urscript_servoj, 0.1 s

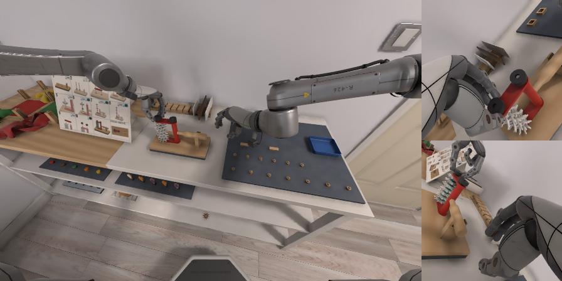R joints 95 64 -94 125 -151 32 -99, 577 -52 134, 31 28 -91, 66 62 42, 40, tips 14 23 134, 26 79 135, 7 79 136, -11 43 71. L joints 100 75 -104 100 -80 35 -169, 631 219 161, 1 0 -100, -84 54 0, 22, tips 15 -30 134, 26 -69 135, 7 -67 135, -11 -46 60. Torso joints 630. Base. Head 0 46. Camera 136 1 530, 70 0 -72, 0 -100 0
servoj([1.6506, 1.1213, -1.6385, 2.1752, -2.6386, 0.5625, -1.7358]) # right
rq_move(157) # right
set_thumb([0.014, 0.023, 0.134]) # right
set_index([0.026, 0.079, 0.135]) # right
set_middle([0.007, 0.079, 0.136]) # right
set_ring([-0.011, 0.043, 0.071]) # right
servoj([1.7516, 1.3067, -1.8201, 1.7528, -1.3887, 0.6179, -2.9521]) # left
rq_move(201) # left
set_thumb([0.015, -0.030, 0.134]) # left
set_index([0.026, -0.069, 0.135]) # left
set_middle([0.007, -0.067, 0.135]) # left
set_ring([-0.011, -0.046, 0.060]) # left
set_torso([0.630])
set_base([0.000, 0.000, 0.0000])
set_head([0.0024, 0.7970])

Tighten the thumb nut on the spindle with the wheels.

servoj([1.6530, 1.1218, -1.6395, 2.1749, -2.6361, 0.5615, -1.7365]) # right
set_thumb([0.014, 0.022, 0.134]) # right
servoj([1.7103, 1.3114, -1.7709, 1.7413, -1.3669, 0.6403, -2.9962]) # left
rq_move(238) # left
set_thumb([0.013, -0.043, 0.130]) # left
set_index([0.025, -0.063, 0.133]) # left
set_middle([0.007, -0.061, 0.132]) # left
set_ring([-0.011, -0.045, 0.061]) # left
set_base([0.000, 0.000, 0.0004])
set_head([0.0035, 0.7967])
